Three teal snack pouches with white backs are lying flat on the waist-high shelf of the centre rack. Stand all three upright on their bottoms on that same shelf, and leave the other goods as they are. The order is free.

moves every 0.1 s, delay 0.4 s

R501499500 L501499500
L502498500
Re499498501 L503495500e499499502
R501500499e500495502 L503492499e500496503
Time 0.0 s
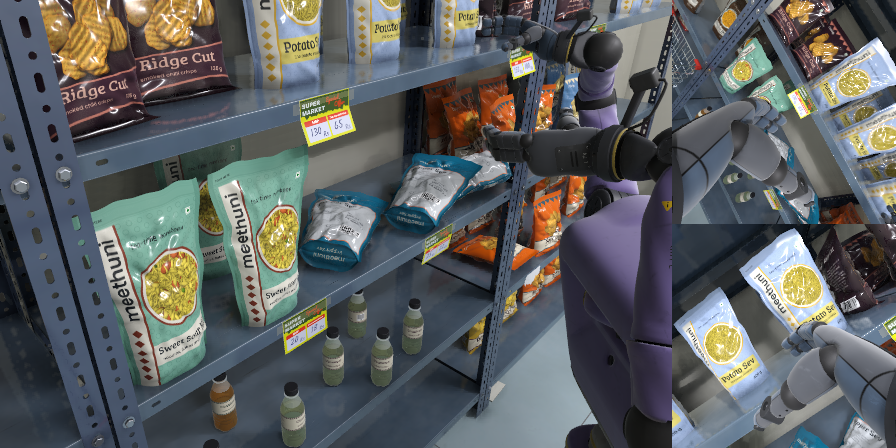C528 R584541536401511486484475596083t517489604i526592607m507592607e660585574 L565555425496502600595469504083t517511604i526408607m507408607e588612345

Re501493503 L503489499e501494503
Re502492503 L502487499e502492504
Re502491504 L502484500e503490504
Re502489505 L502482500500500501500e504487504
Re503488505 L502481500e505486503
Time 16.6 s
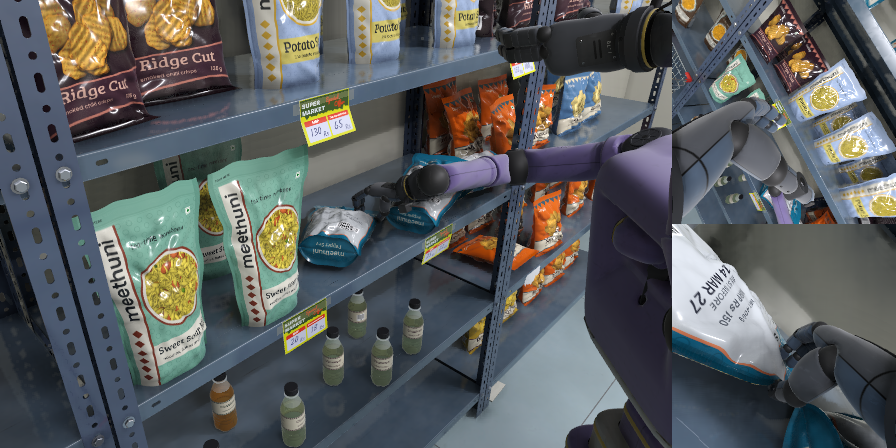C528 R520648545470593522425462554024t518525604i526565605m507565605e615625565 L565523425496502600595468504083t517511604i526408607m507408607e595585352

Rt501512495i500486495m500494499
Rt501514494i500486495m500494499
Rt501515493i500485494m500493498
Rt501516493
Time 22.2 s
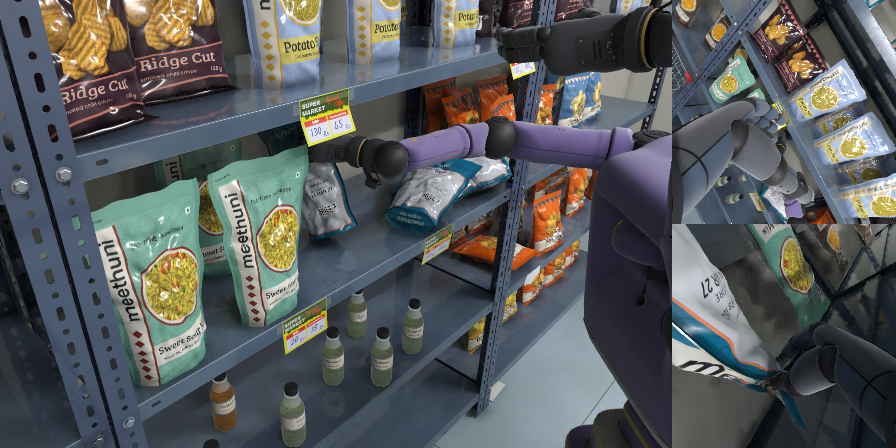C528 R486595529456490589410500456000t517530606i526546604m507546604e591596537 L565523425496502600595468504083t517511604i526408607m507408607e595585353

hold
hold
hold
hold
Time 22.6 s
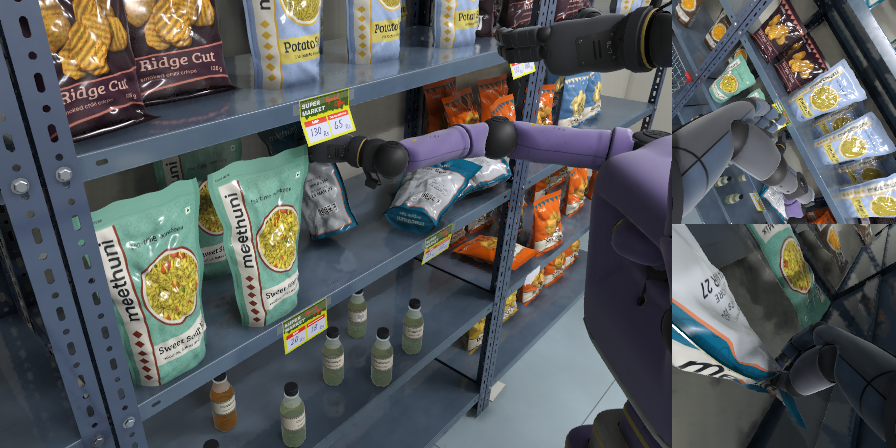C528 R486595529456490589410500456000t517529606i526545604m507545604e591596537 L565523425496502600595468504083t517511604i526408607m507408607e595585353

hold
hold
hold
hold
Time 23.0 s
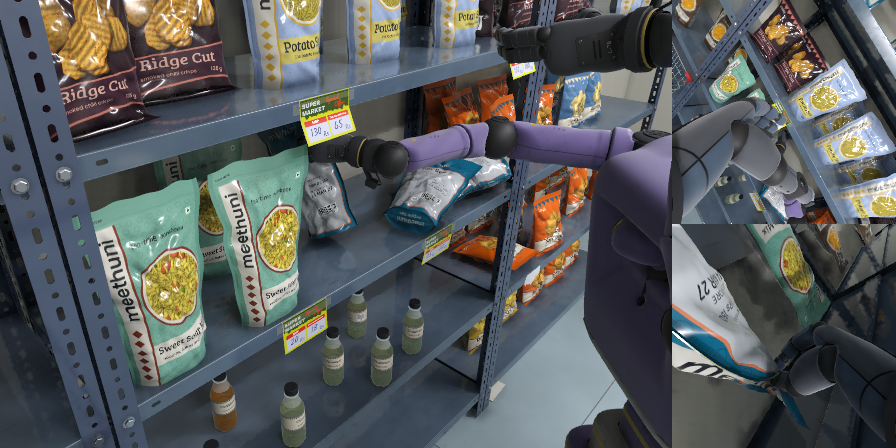C528 R486595529456490589410500456000t517529606i526545604m507545604e591596537 L565523425496502600595468504083t517511604i526408607m507408607e595585353

hold
hold
hold
hold
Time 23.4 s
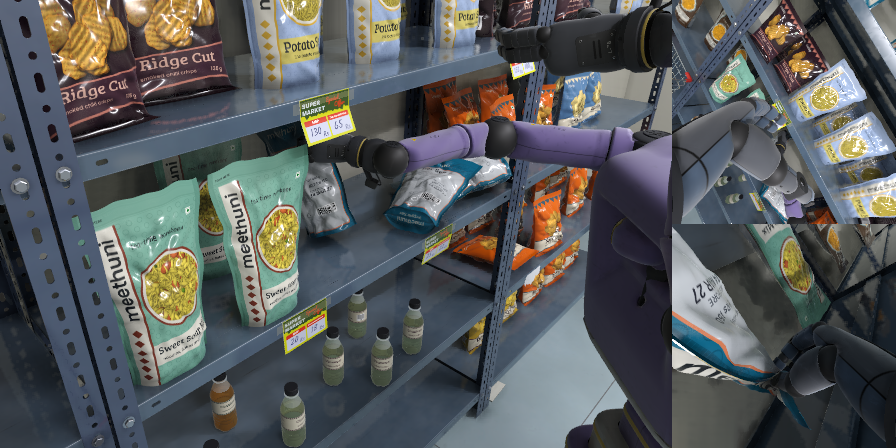C528 R486595529456490589410500456000t517529606i526545604m507545604e591596537 L565523425496502600595468504083t517511604i526408607m507408607e595585353

hold
Rt503530486
hold
hold
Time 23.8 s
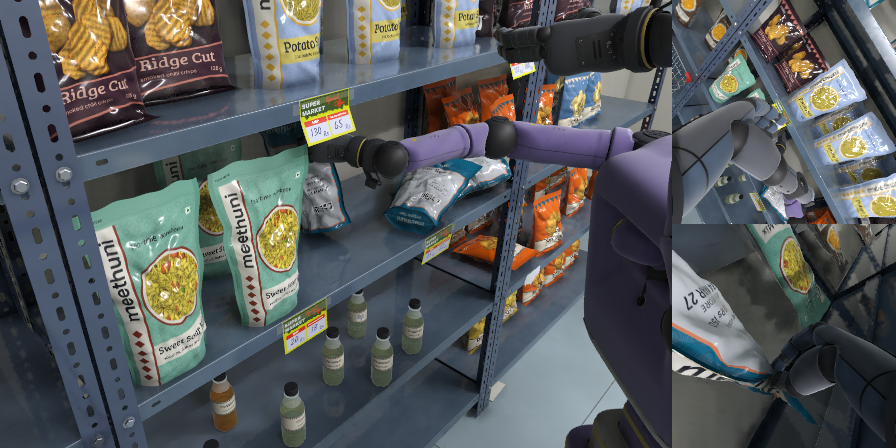C528 R486595529456490589410500456000t517530606i526544604m507544604e591596537 L565523425496502600595468504083t517511604i526408607m507408607e595585353

hold
hold
Rm500494498
Ri500486493
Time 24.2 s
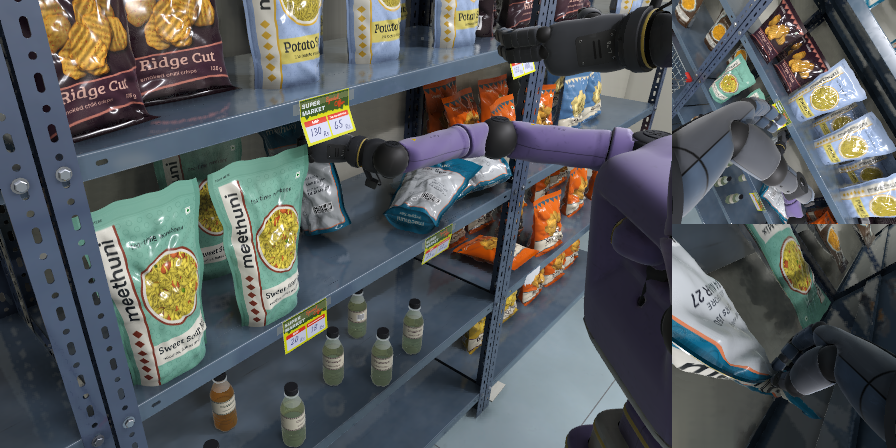C528 R486595529456490589410500456000t516531606i526545604m507545604e591596537 L565523425496502600595468504083t517511604i526408607m507408607e595585353

hold
hold
Rt506530486m500493497
hold
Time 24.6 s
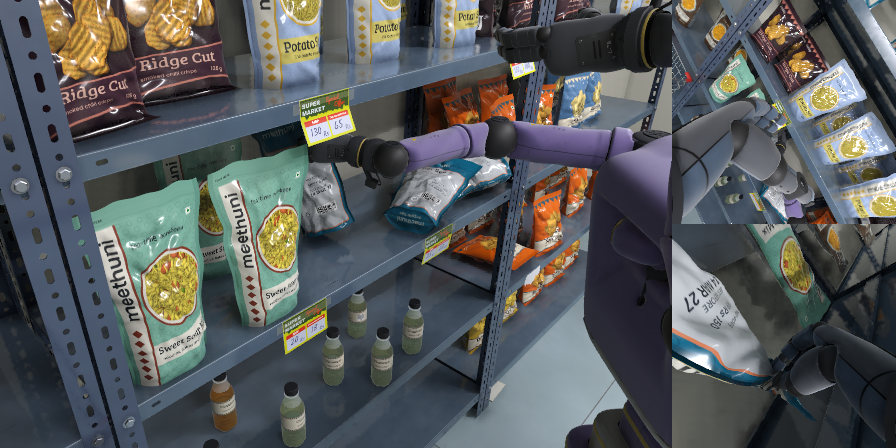C528 R486595529456490589410500456000t515531606i526545604m507545604e591596537 L565523425496502600595468504083t517511604i526408607m507408607e595585353

hold
Ri500485492
hold
hold
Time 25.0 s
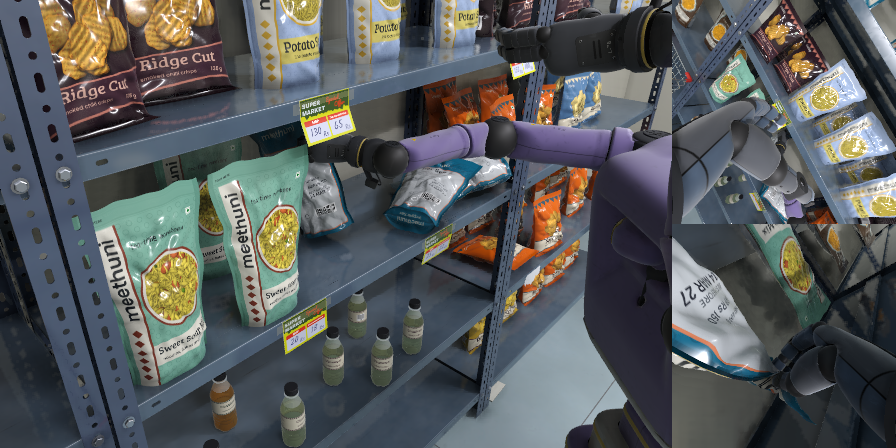C528 R486595529456490589410500456000t514531606i526545605m507545605e591596537 L565523425496502600595468504083t517511604i526408607m507408607e595585353

R502500500503500506500i500484491m500492496
R503503499505500511500
R510504496505500511500
R517502492505499510500
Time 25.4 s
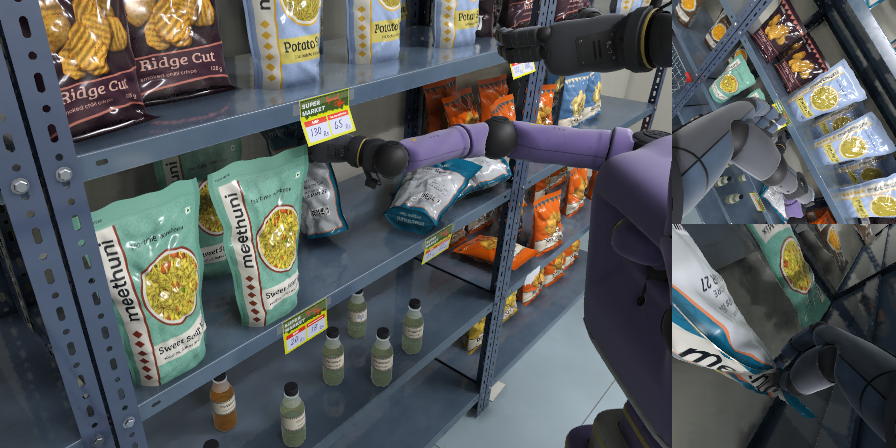C528 R486595529456490589410500456000t515532606i526546606m507546606e591596537 L565523425496502600595468504083t517511604i526408607m507408607e595585353

R521501491504499509500
R522501492504500508500t507529486e502503506
R522501491504500507500
R522501491503500507500
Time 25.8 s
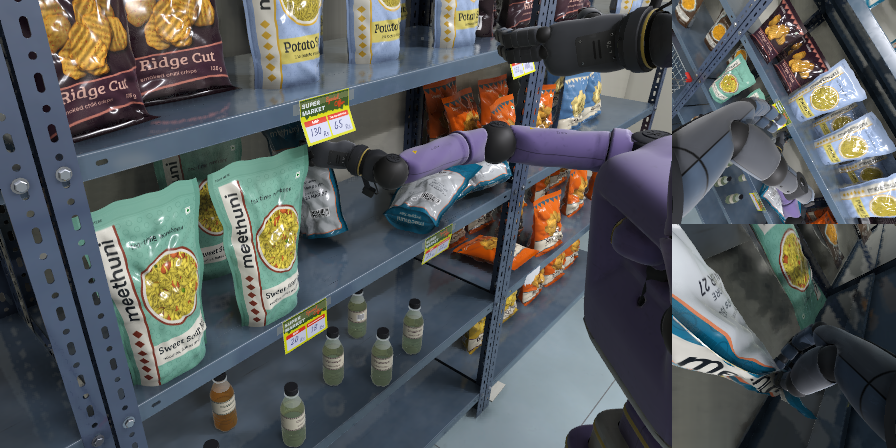C528 R487596529458480588411492456000t513532606i526545605m507545605e591599538 L565523425496502600595468504083t517511604i526408607m507408607e595585353

R522503491503500507500
R522503491504501507500
R521503491504501507500
R521504491503500507500
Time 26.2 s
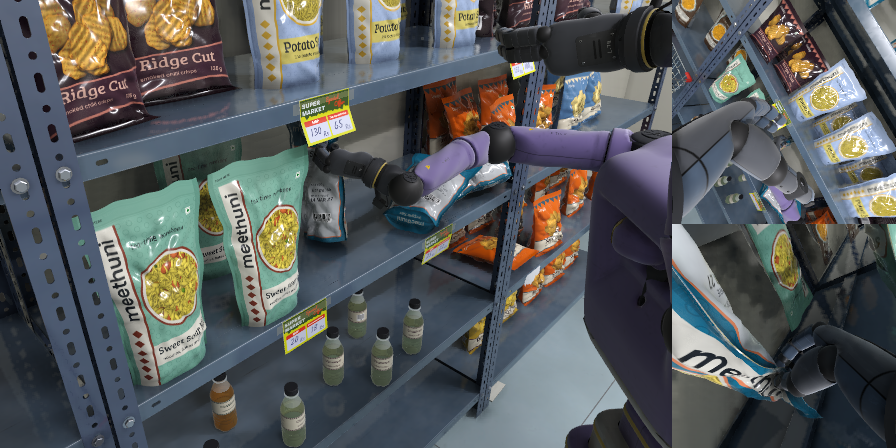C528 R496597525460470587413484454000t512532606i526545605m507545605e593601542 L565523425496502600595468504083t517511604i526408607m507408607e595585353

R521505491503500507500
R520506492504500507500
R520507492504500508500e500506498
R519506493503500507500e499505497
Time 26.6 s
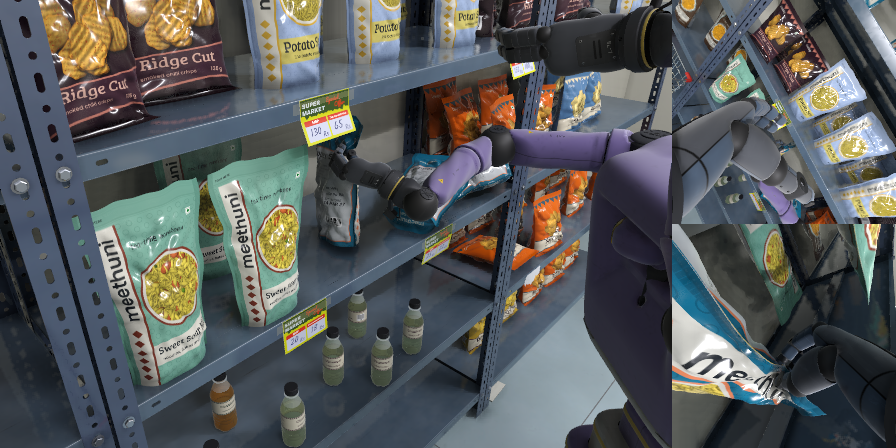C528 R505599521464462585414477454000t511533605i526545605m507545605e594604545 L565523425496502600595468504083t517511604i526408607m507408607e595585353

R512503495502500504500
hold
hold
hold
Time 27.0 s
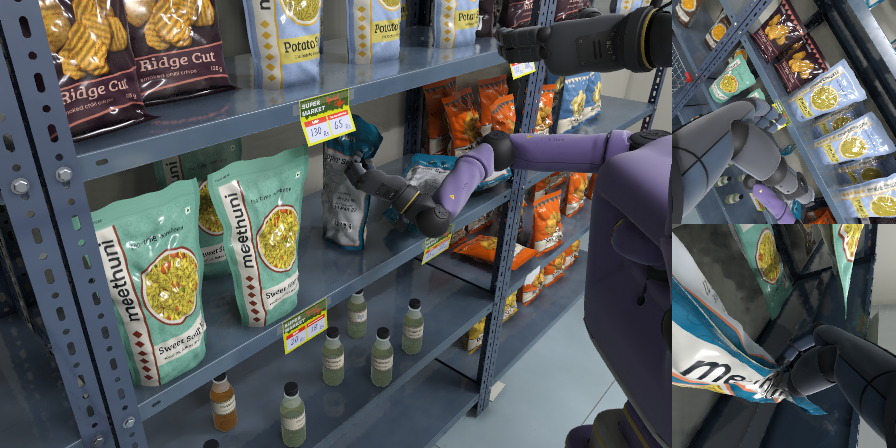C528 R513602517468454583417470452000t511533605i526545605m507545605e595607545 L565523425496502600595468504083t517511604i526408607m507408607e595585353

hold
hold
hold
R502498500
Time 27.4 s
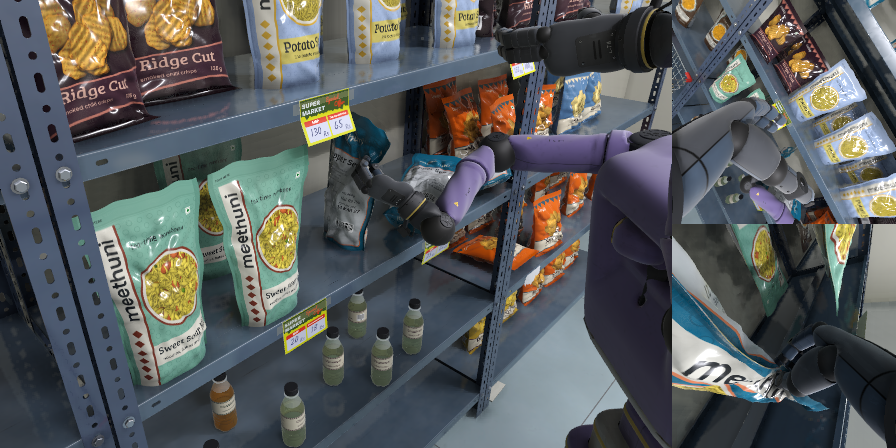C528 R516603516470452582419468452000t511533605i526545605m507545605e595608545 L565523424496502600595468504083t517511604i526408607m507408607e595585353

hold
hold
hold
hold
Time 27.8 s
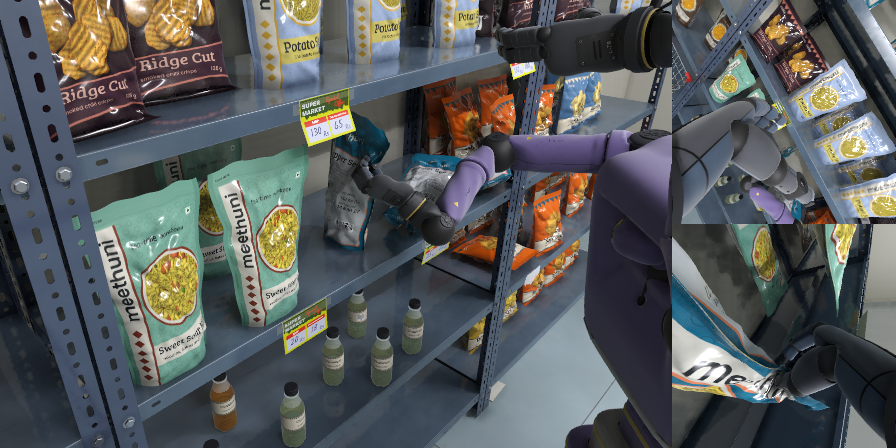C528 R516603516470452582419468452000t511533605i526545605m507546606e595608545 L565523424496502600595468504083t517511604i526408607m507408607e595585353

hold
Rm500491496
hold
hold
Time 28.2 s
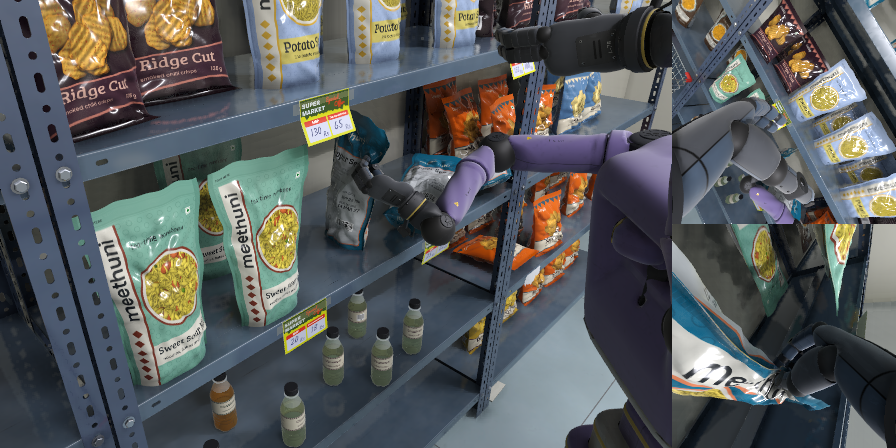C528 R516603516470452582419468452000t512533605i526546606m507546606e595608545 L565523424496502600595468504083t517511604i526408607m507408607e595585353

hold
hold
hold
hold
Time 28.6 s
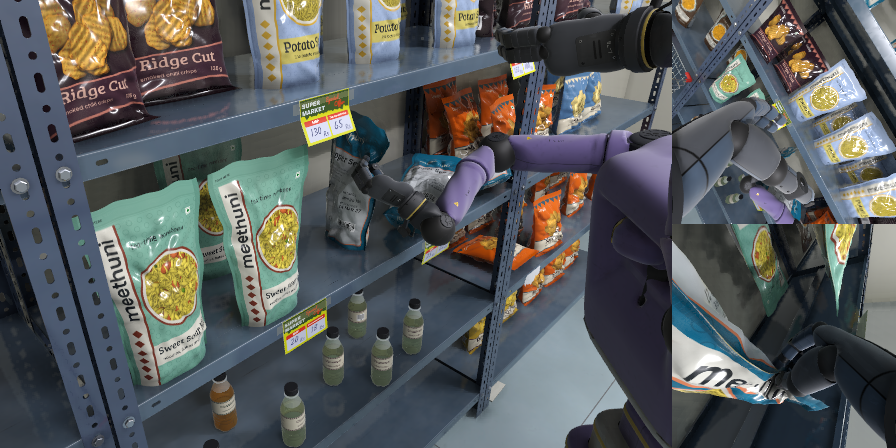C528 R516603516470452583418468452000t512534605i526546606m507546606e595608545 L565523425496502600595468504083t517511604i526408607m507408607e595585353

hold
hold
hold
hold
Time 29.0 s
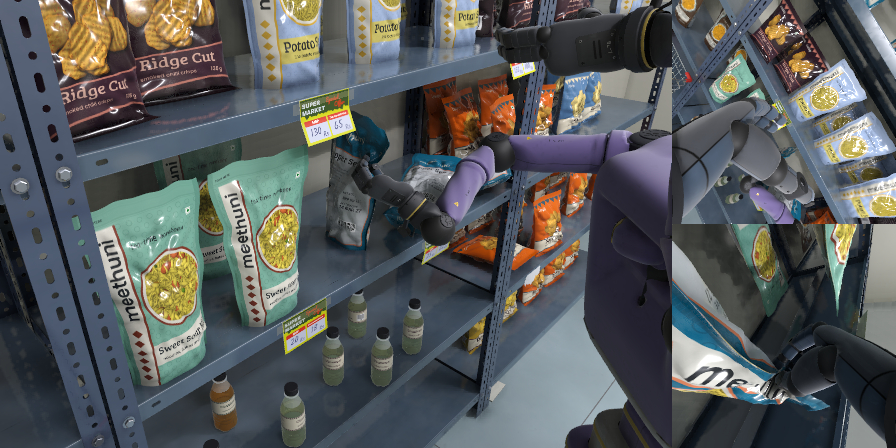C528 R516603516470452583418468452000t512535605i526547607m507547607e595608545 L565523425496502600595468504083t517511604i526408607m507408607e595585353

hold
hold
hold
hold
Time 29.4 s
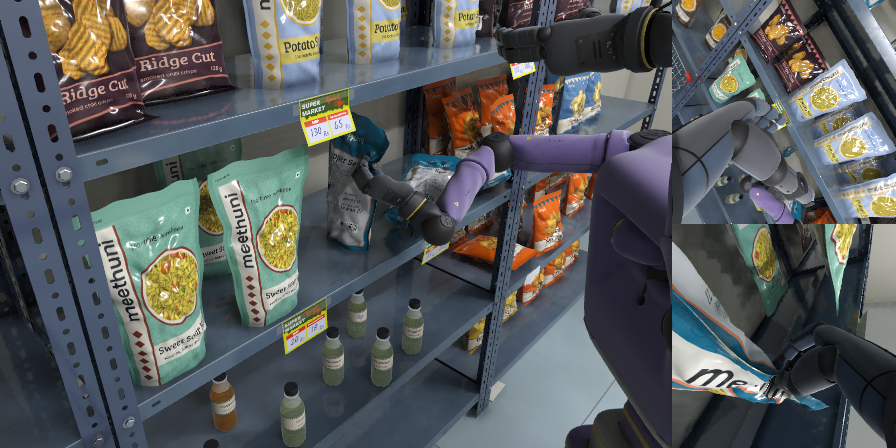C528 R516603516470452583418468452000t512535605i526547607m507547607e595608545 L565523425496502600595468504083t517511604i526408607m507408607e595585353

hold
hold
hold
hold
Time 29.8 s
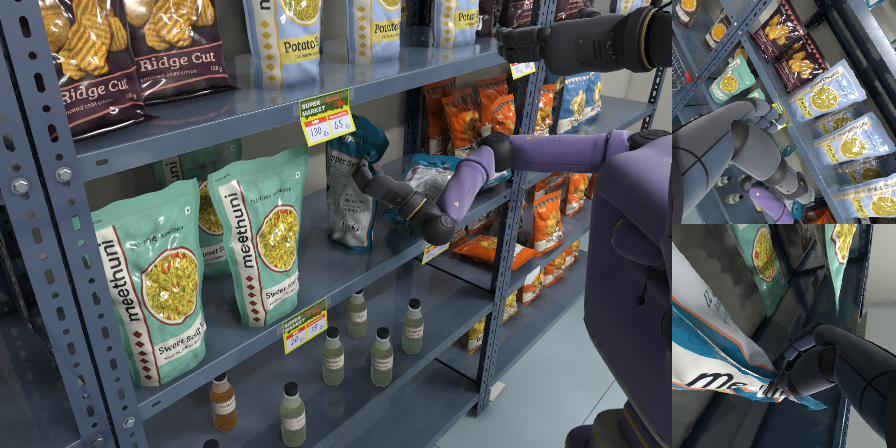C528 R516603516470452582418468452000t512535605i526547607m507547607e595608545 L565523425496502600595468504083t517511604i526408607m507408607e595585353

hold
hold
hold
hold
hold
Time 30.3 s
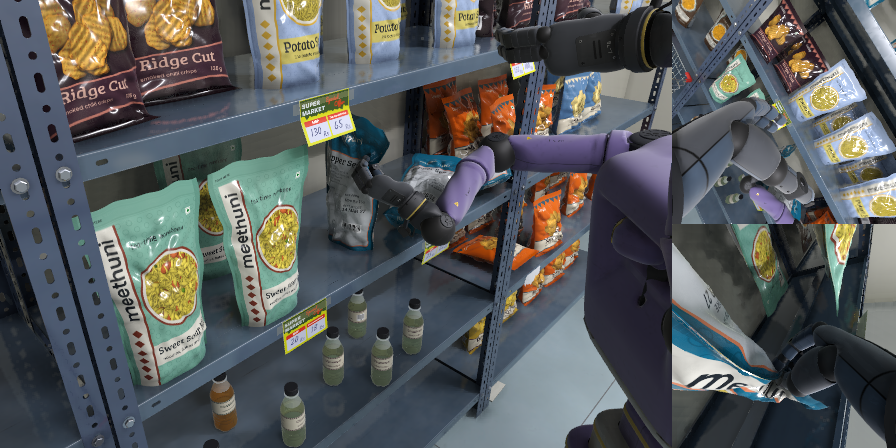C528 R516603516470452582418468452000t511534605i526547606m507547606e595608545 L565523425496502600595468504083t517511604i526408607m507408607e595585353

hold
hold
hold
hold
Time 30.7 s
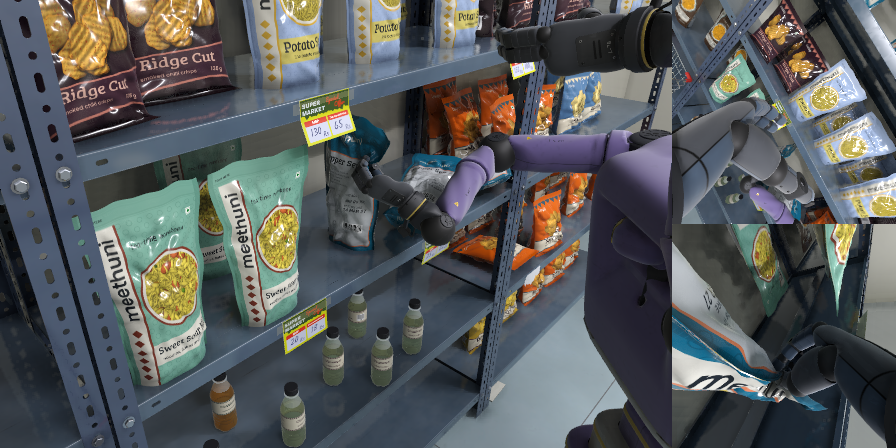C528 R516603516470452582418468452000t512534605i526547606m507547607e595608545 L565523425496502600595468504083t517511604i526408607m507408607e595585353

R502498499
R502499498t507518494i500491495m500498499
Rt504489503i500515503m500514503
R502498499t504465502i500536502m500536502
Rt504456499i500540500m500540500
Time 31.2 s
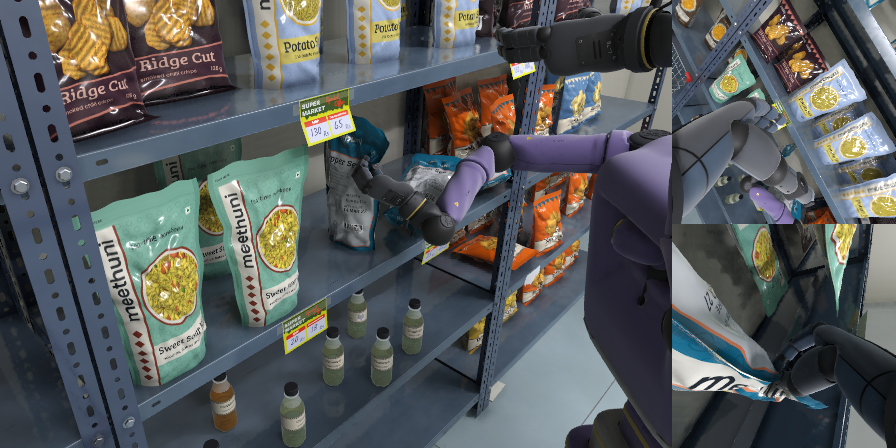C528 R516603516470452582418468452000t512535605i526547606m507547606e595608545 L565523425496502600595468504083t517511604i526408607m507408607e595585353

Rt502460496i500530498m500531498
R502500499499500500500t501479496i500517497m500517497
hold
R502499498
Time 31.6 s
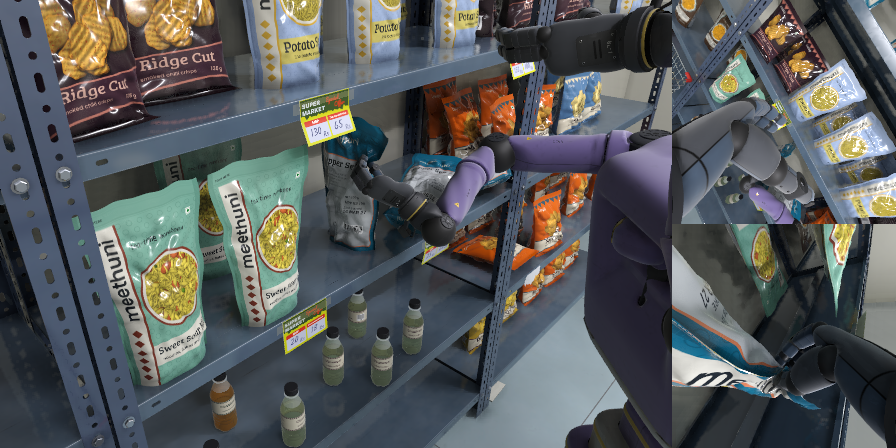C528 R516603515470452582418468452018t515526607i526560609m507560609e595608545 L565523424496502600595468504083t517511604i526408607m507408607e595585353

R503499498
R503499497
R504500496
R506501493499499499500
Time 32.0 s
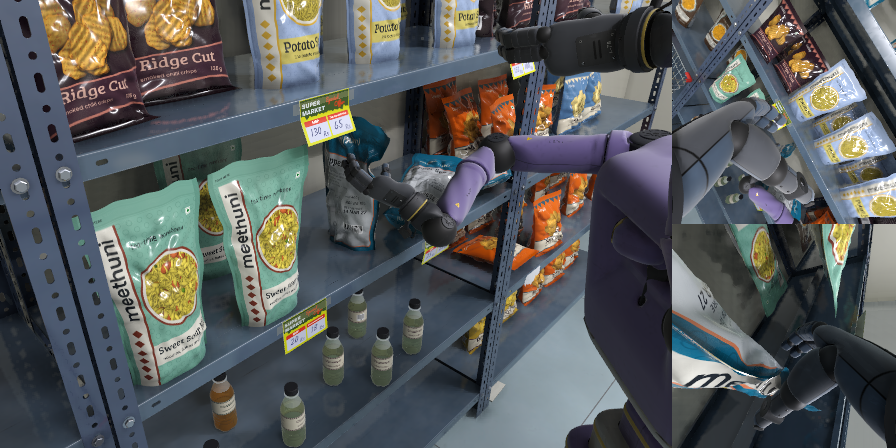C528 R517603515470453583418468452083t517489604i526591607m507591607e595608545 L565523424496502600595468504083t517511604i526408607m507408607e595585353

R508501490498499499500
R511502485498499499500
R515504480496498499500
R524508477490495496500e498505494
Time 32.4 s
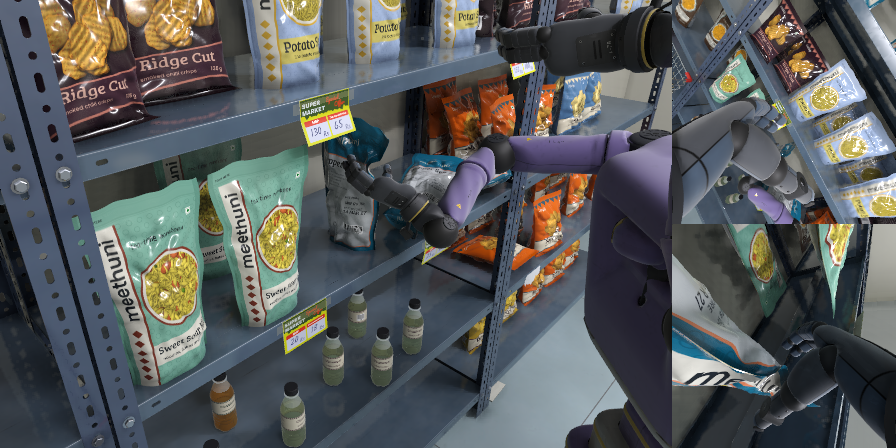C528 R517604514470453583418468452083t517488604i526592607m507592607e595608544 L565523424496502600595468504083t517511604i526408607m507408607e595585353

R532512478485492493500e501506499
R533512490480491491500
R529510505477491491500
R524509518476491491500 L501499501
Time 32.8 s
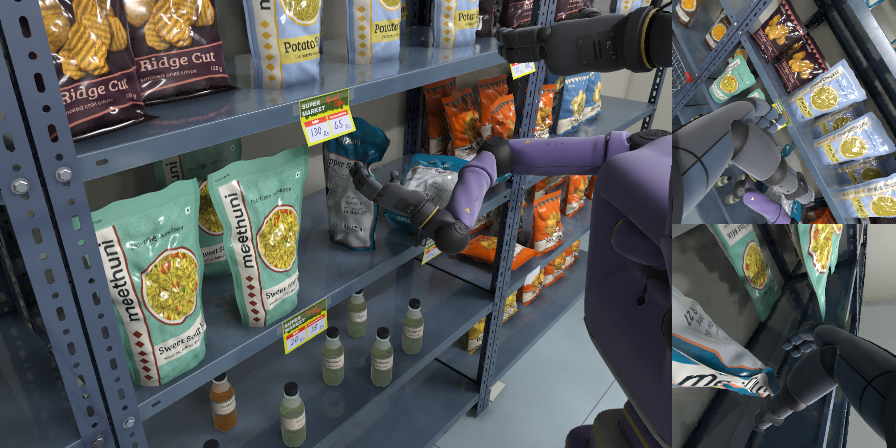C528 R522605507467457584419467451083t517488604i526592607m507592607e594610542 L565523424496502600595468504083t517511604i526408607m507408607e595585353

R521507525476492490500
R520505530476493490500e526500538
R520504533475494491500e531497540
R520503537475495491500e537494541
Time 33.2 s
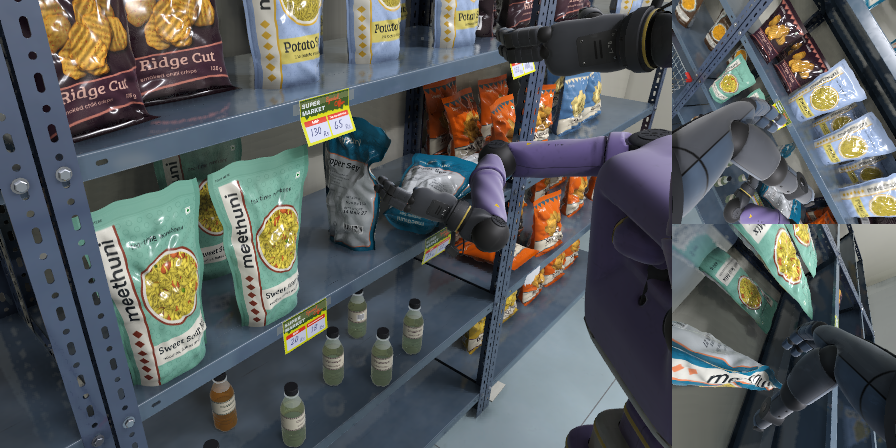C528 R534612503452486587421463451083t517488604i526592607m507592607e597613546 L566523424496502600595468504083t517511604i526408607m507408607e595585352

R520504540475496491500
R520503543474498491500
R521503545474500491500
R523502545475502491500
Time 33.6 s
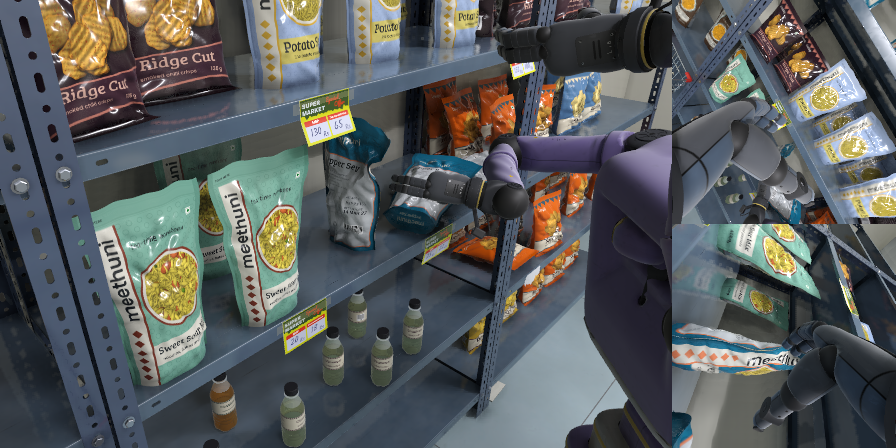C528 R542616515443525578421456456083t517488604i526592607m507592607e609614563 L565523425496502600595468504083t517511604i526408607m507408607e595585353

R524502546476504492500
R524501546477506493500
R525501545478508493500
R527501544480510495500
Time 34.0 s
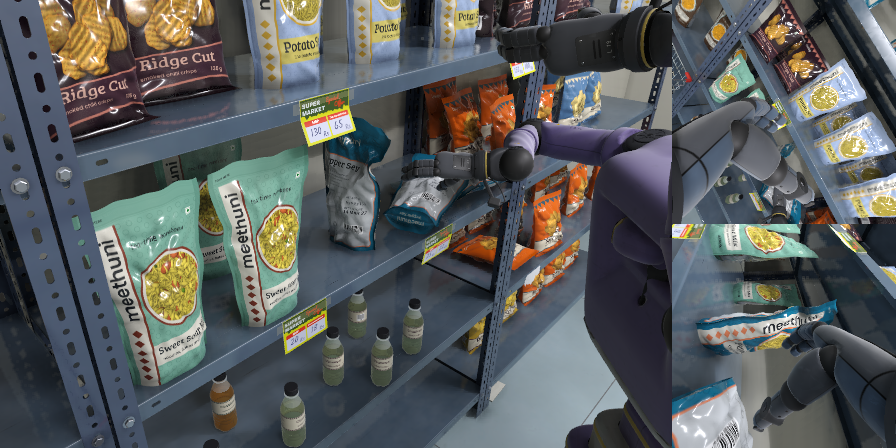C528 R551619533446559559417453471083t517488604i526592607m507592607e631609581 L565523425496502600595468504083t517511604i526408607m507408607e595585353

R529500544481512496500
R530500542482514497500e548486497
R531500541484516499500e544490494
R533500539486518502500e542491491
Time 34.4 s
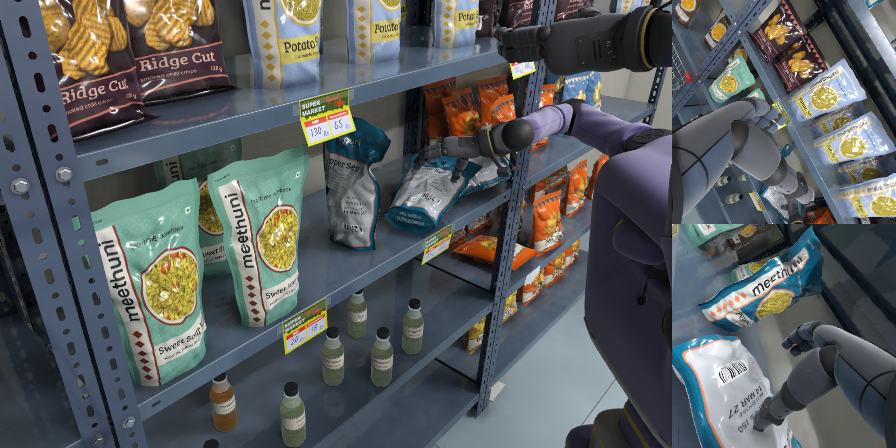C528 R561620553457582538411456494083t517488604i526592607m507592607e658599589 L565523425496502600595468504083t517511604i526408607m507408607e595585353

R533499535488518503500
R521498521493512502500
hold
hold
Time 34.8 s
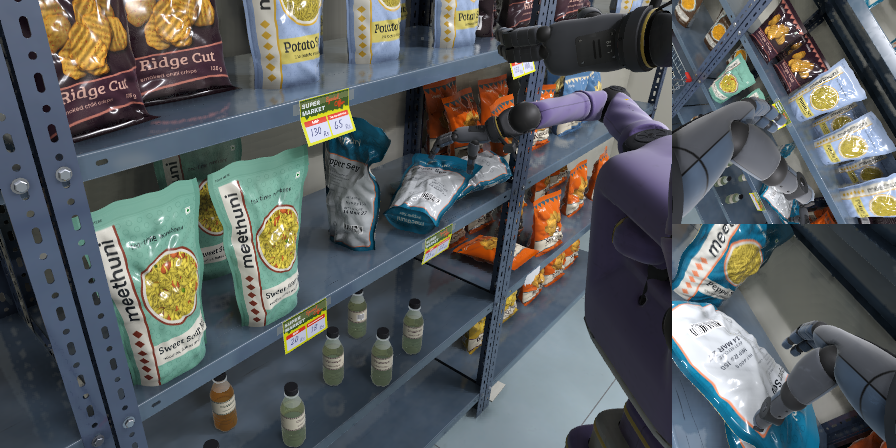C528 R574621571466591522411461523083t517488604i526592607m507592607e680592587 L565523425496502600595468504083t517511604i526408607m507408607e594585353

hold
R502499499500500500500
hold
R501504499
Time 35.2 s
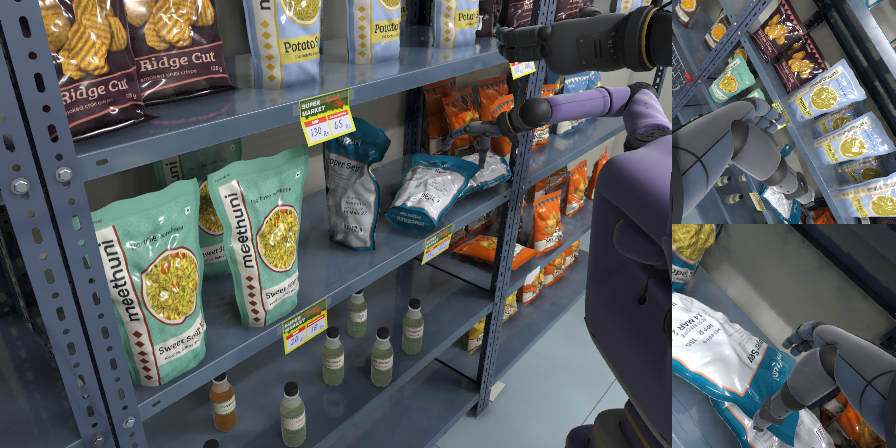C528 R583621581466593517418462543083t517488604i526592607m507592607e691589584 L566523425496502600595468504083t517511604i526408607m507408607e595585353

R501514498
R502521498
R502523498500501500500
R502523499
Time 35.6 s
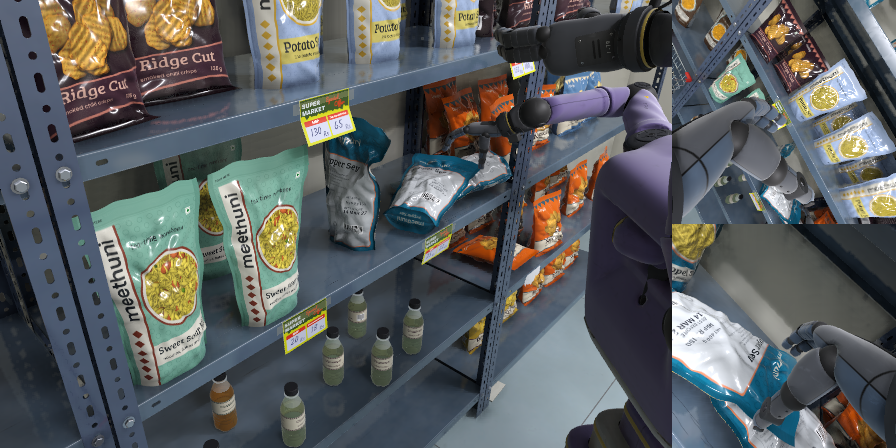C528 R583621581467593517418462543083t517488604i526592607m507592607e691589584 L565523425496502600595468504083t517511604i526408607m507408607e594585353

R501523499500500500500
R501517499
R501507499
hold
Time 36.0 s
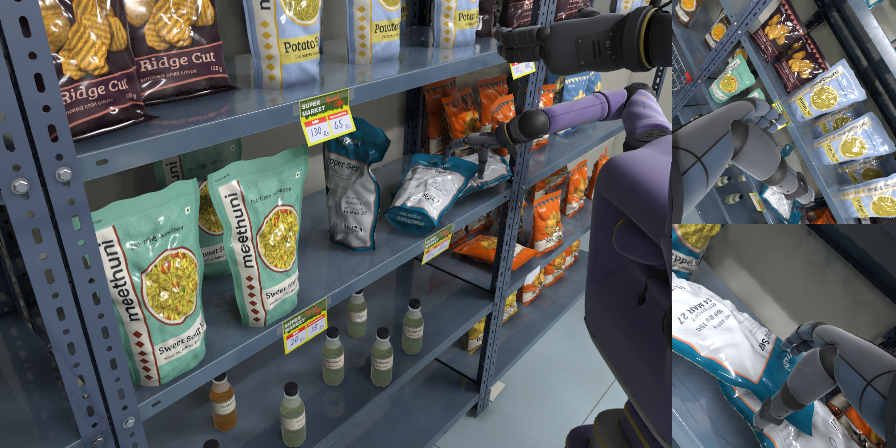C528 R583630580467593518418463544083t517488604i526592607m507592607e690590584 L565523425496502600595468504083t517511604i526408607m507408607e594585353

hold
Ri500499500m500499500
hold
Rt500501500
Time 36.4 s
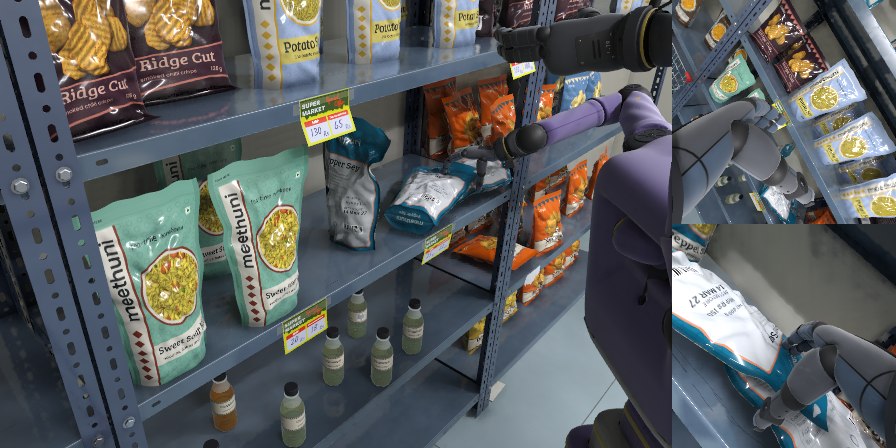C528 R583638580467593518418462544083t517488604i526592606m507592606e689591585 L565523425496502600595468504083t517511604i526408607m507408607e594585353

R500499499t500501500
hold
hold
hold
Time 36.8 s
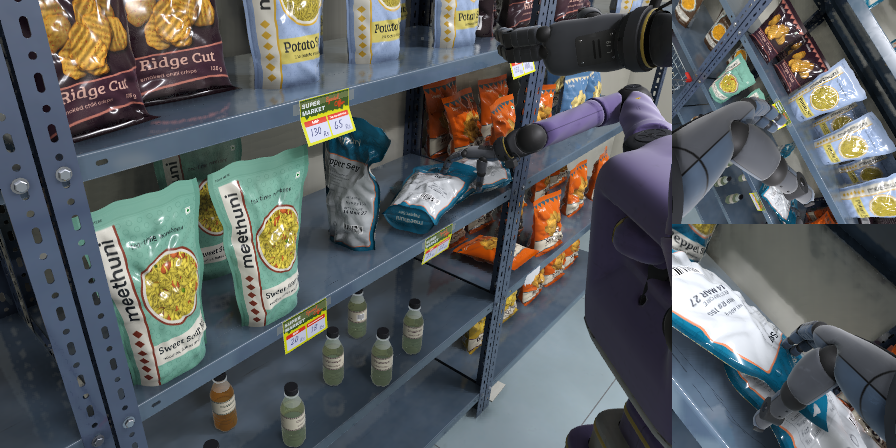C528 R583638580467593518418463544083t517488604i526592606m507592606e689591585 L565523425496502600595468504083t517511604i526408607m507408607e594585353

R500500500t500505501i500496500m500496500
R498500501t500511501i500494500m500494500
Rt500510501
R500500500t500508501i500494500m500494500
Rt500507500i500494500m500494500
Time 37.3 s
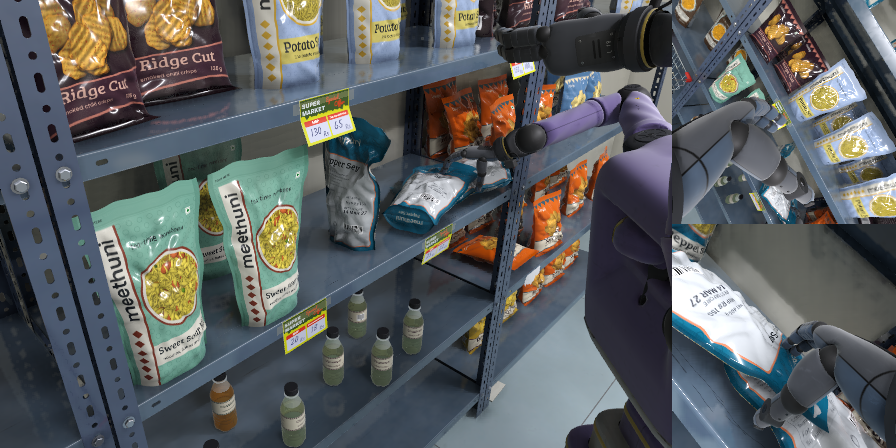C528 R583638580467593518418463544083t517489604i526592606m507592606e689591585 L565523425496502600595468504083t517511604i526408607m507408607e594585353

R501501499t500507500i500494500m500494500
Ri500494500m500494500
R500500500t500506500i500494500m500494500
R500500500t500506501i500493501m500493501
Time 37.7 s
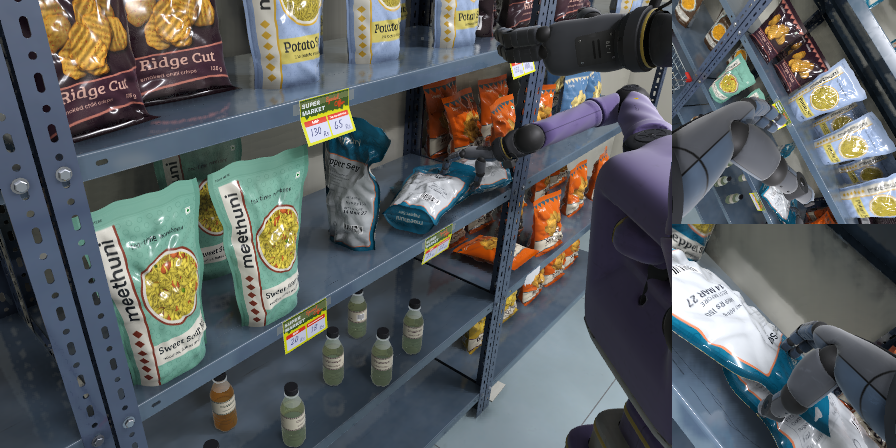C528 R582638581467593518418462544072t517499605i526587606m507587606e688591585 L565523425496502600595468504083t517511604i526408607m507408607e594585353

Rt500506501
R501501500t500505500i500494500m500494500
Ri500495500m500495500
R501501500i500495500m500495500
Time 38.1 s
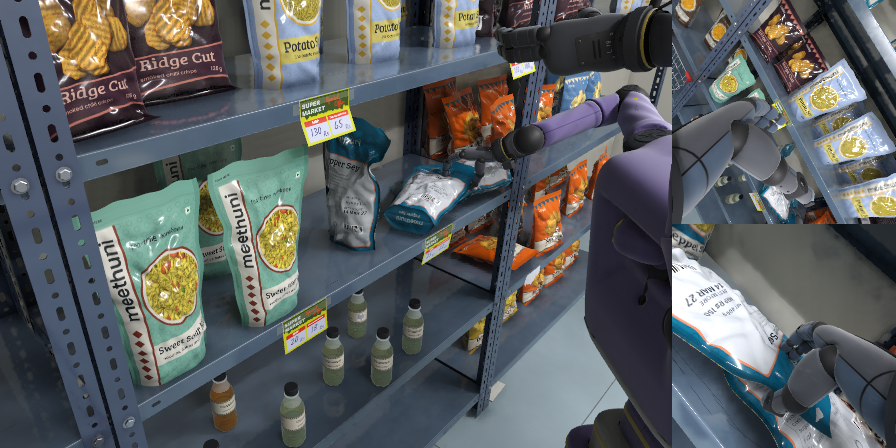C528 R582638581467593518418462544061t517506605i526582606m507582606e688591586 L565523425496502600595468504083t517511604i526408607m507408607e594585353

R501501499t500503500i500495500m500495500
R501501499i500495500m500495500
R501501500i500499500m500495500
R501501500t500503500m500495500
